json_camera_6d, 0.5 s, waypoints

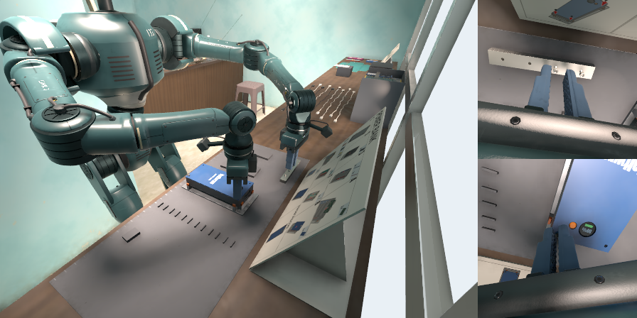R -4 89 600, -2 84 55, 2 -54 84, 5. L 170 15 747, -2 84 55, -57 44 -69, 17. Base. Camera 462, 2 -84 -54
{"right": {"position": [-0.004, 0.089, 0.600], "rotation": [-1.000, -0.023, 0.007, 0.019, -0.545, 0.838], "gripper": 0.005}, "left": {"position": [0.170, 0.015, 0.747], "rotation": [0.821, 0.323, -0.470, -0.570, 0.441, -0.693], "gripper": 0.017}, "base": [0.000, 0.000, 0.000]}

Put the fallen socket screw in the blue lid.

{"right": {"position": [-0.004, 0.090, 0.601], "rotation": [-0.999, -0.038, 0.029, 0.045, -0.544, 0.838], "gripper": 0.000}, "left": {"position": [0.170, 0.019, 0.752], "rotation": [0.821, 0.324, -0.470, -0.570, 0.441, -0.693], "gripper": 0.017}, "base": [0.000, 0.000, 0.000]}
